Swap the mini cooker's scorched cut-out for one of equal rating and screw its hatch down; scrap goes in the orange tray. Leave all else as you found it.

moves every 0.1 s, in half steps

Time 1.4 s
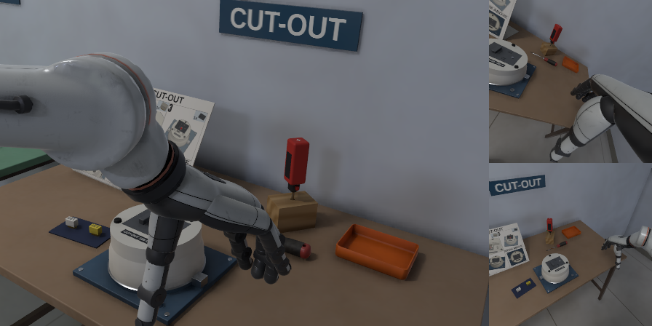C523 R493591365500600500573500568136t521485675i530648677m506649678r482650673l460647646e379523294

hold
R500496500
R500488500e500490500
R500478498e500476500
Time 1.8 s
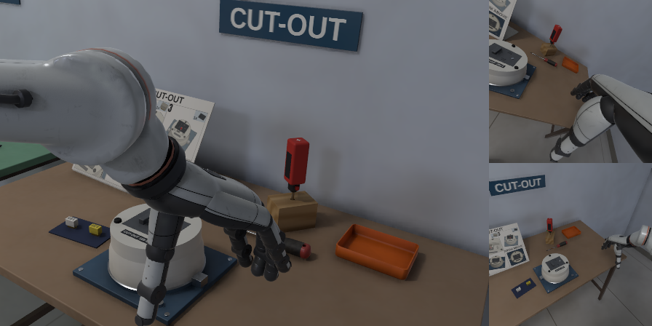C523 R493590365500600500573500568136t521485675i530648677m506649678r482650673l460647646e379523294

R500468498e500466500
R500460498e500462500
R498450500e500460500
R500446500e500458500
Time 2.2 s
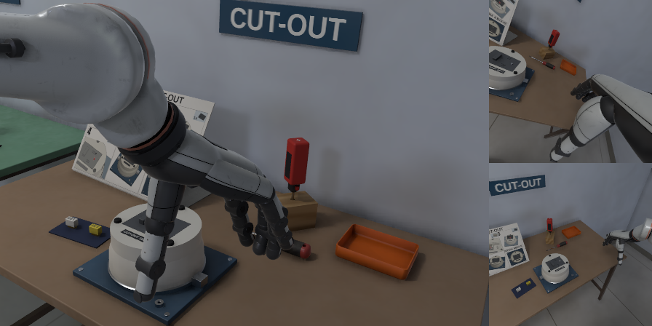C523 R493580365500600500573500568136t521485675i530648677m506649678r482650673l460647646e379515294

R500452500e500458500
R500460498e500458500
R498460498e500458500
R500458498e500458500
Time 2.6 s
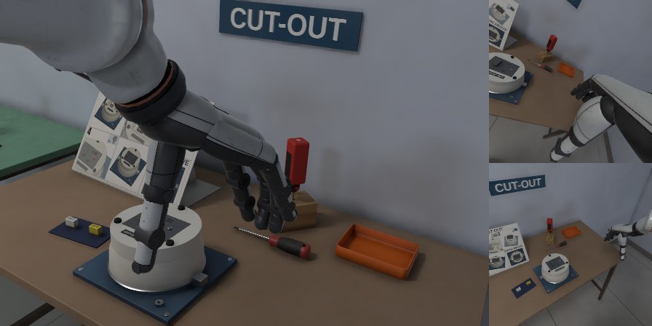C523 R493571365500600500573500568136t521485675i530648677m506649678r482650673l460647646e379505294

R500458500e500458500
R500460500e500458500
R500456500e500458500
R498460498e500460500
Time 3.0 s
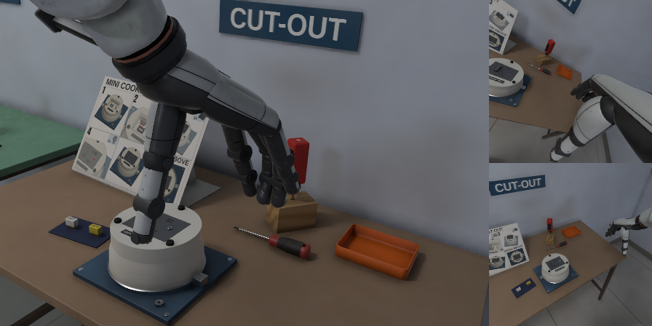C523 R493562365500600500573500568136t521485675i530648677m506649678r482650673l460647646e379496294

R498460498e500460500
R500458500e500458500
R500456500e500458500
R500458500e500458500
